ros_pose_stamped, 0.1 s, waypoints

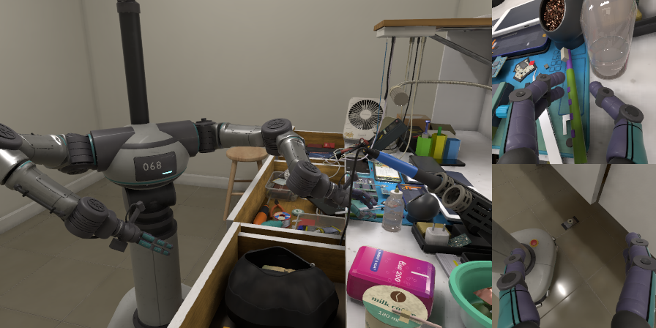R 283 -57 714, -8 78 -62, 98 18 10, 83, tips 0 -50 96, 8 49 97, -8 49 97. L 509 374 789, 49 77 -41, 69 -63 -36, 21, tips 0 19 97, 8 -13 97, -8 -13 96. Camera 978 -223 1137, -82 47 -32, 50 87 0
right_pose: {position: {x: 0.2828, y: -0.0573, z: 0.7140}, orientation: {x: -0.557, y: -0.706, z: -0.314, w: 0.306}}
right_gripper: {position: 0.0832}
right_thumb: {thumb_x: 0.0000, thumb_y: -0.0498, thumb_z: 0.0961}
right_index: {index_x: 0.0076, index_y: 0.0490, index_z: 0.0969}
right_middle: {middle_x: -0.0076, middle_y: 0.0490, middle_z: 0.0969}
left_pose: {position: {x: 0.5088, y: 0.3743, z: 0.7886}, orientation: {x: -0.804, y: -0.247, z: -0.413, w: 0.350}}
left_gripper: {position: 0.0208}
left_thumb: {thumb_x: 0.0000, thumb_y: 0.0191, thumb_z: 0.0968}
left_index: {index_x: 0.0076, index_y: -0.0130, index_z: 0.0968}
left_middle: {middle_x: -0.0076, middle_y: -0.0131, middle_z: 0.0965}

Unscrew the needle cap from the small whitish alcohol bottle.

right_pose: {position: {x: 0.2827, y: -0.0571, z: 0.7140}, orientation: {x: -0.556, y: -0.706, z: -0.314, w: 0.306}}
left_pose: {position: {x: 0.5006, y: 0.3650, z: 0.8003}, orientation: {x: -0.784, y: -0.228, z: -0.495, w: 0.298}}
left_gripper: {position: 0.0162}
left_thumb: {thumb_x: 0.0000, thumb_y: 0.0149, thumb_z: 0.0965}
left_index: {index_x: 0.0076, index_y: -0.0118, index_z: 0.0962}
left_middle: {middle_x: -0.0076, middle_y: -0.0136, middle_z: 0.0964}
